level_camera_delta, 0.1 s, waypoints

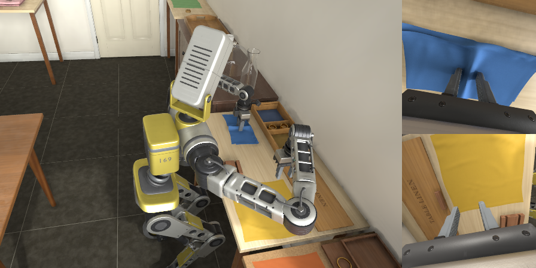R 371 795 713, 0 100 0, -98 0 -21, 40. L 265 922 1153, 0 100 0, 16 0 -99, 31. Base. Camera 936, 4 65 76, 100 -6 0

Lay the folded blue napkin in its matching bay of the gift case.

R501500500 L501503500500499500495 B500500500
